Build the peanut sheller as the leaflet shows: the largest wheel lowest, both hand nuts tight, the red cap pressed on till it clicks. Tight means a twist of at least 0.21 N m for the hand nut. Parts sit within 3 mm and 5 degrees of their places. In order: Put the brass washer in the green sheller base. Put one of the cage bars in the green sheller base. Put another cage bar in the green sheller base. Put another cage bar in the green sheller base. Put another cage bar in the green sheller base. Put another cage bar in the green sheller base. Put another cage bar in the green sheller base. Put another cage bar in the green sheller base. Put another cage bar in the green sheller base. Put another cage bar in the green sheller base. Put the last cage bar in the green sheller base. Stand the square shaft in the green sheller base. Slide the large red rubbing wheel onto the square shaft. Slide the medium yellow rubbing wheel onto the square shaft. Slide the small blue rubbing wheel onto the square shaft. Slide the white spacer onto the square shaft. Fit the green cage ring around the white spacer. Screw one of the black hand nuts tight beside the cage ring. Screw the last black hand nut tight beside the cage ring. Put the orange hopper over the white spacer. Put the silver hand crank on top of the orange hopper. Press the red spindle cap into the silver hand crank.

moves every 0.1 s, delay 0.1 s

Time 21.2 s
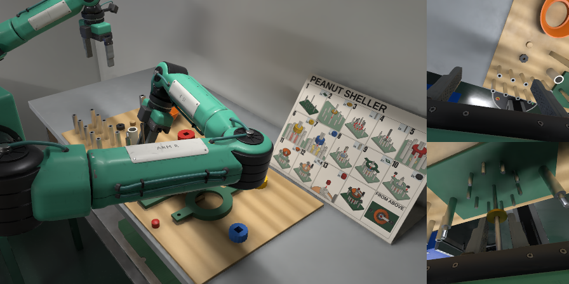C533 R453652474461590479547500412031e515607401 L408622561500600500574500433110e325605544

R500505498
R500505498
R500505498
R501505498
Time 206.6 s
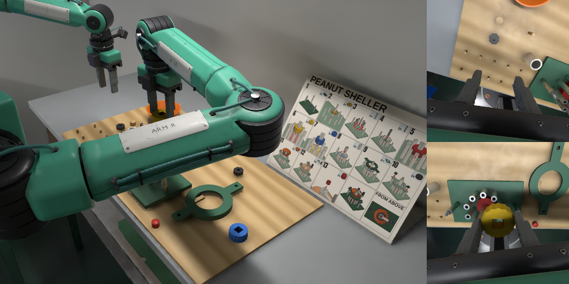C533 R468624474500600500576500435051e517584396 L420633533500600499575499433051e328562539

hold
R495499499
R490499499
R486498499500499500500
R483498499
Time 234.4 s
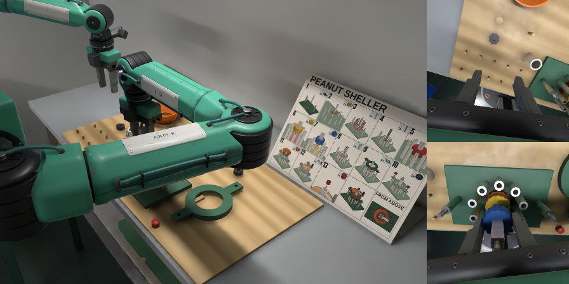C533 R454647475500600500578500437045e515597404 L420633533500600499575499433051e328562539

R500505499
R500505499
R500505499
R500503499
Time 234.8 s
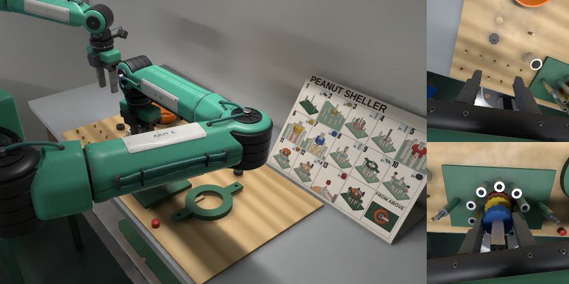C533 R454649475500600500578500437045e515597404 L420634533500600499575499433051e328561540

R500502499
R500501499
hold
hold
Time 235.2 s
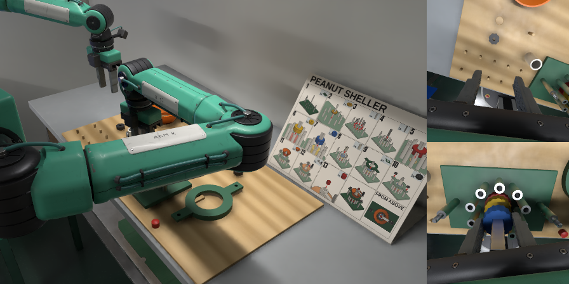C533 R454651475500600500578500437045e515598404 L420633533500600499575499433051e328561539

R500499499500500500514
R500499499500500500509
hold
hold
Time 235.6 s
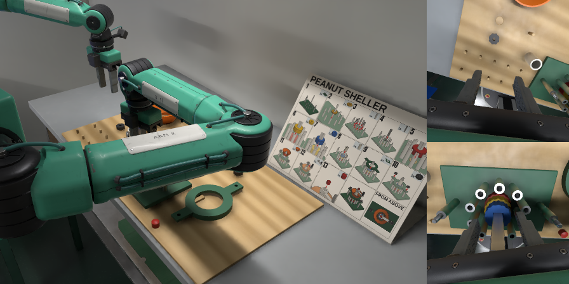C533 R454651475500600500578500437054e515598404 L420633533500600499575499433051e328561539

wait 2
R500499499
R500492499
R500483499
R500471499
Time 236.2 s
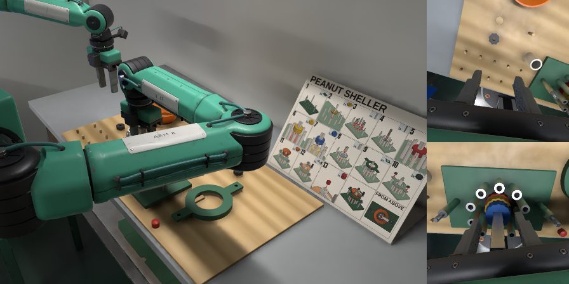C533 R455649475500600500578500437054e515598404 L420633533500600499575499433051e328561539

R500461500
R499456499
R499455498
R503462494500503500500
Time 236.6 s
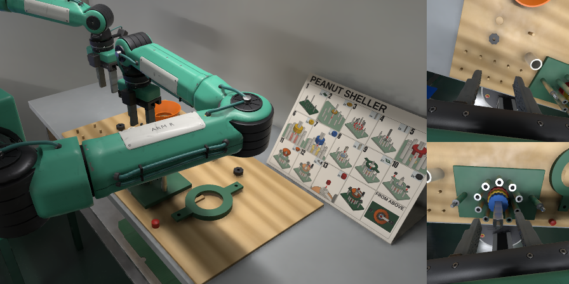C533 R454632475500600500578500437054e514590405 L420633533500600499575499433051e328561539

R508472489500506500500
R512486485500510500500
R515496483500514500500
R516502481499517500500
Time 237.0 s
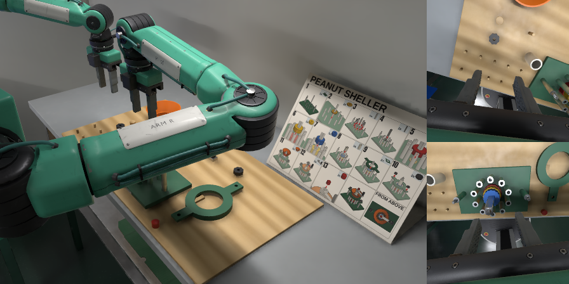C533 R458623471500600501570500429054e516584401 L420633533500600499575499433051e328561539

R518504480500517500500
R519503480500517500500
R520502479500517500500e508500473
R520502479500517500500
